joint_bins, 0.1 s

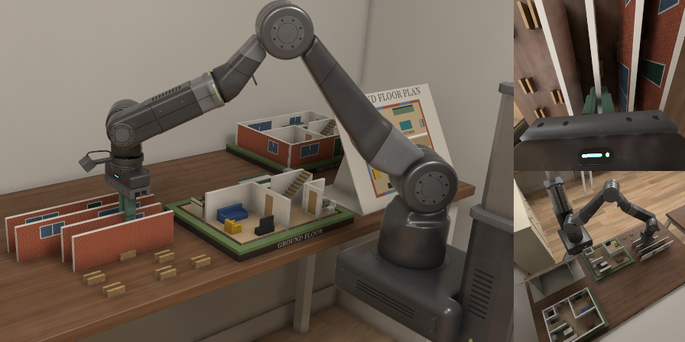R joints -55 53 63 0 63 -34, 465 471 857, 0 0 -100, 100 -1 0, 8. Torso joints 410. Base. Camera -667 1121 1460, 70 -63 -35, -65 -76 6

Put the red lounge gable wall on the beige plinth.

128 124 127 128 133 132 1 128 128 128 128
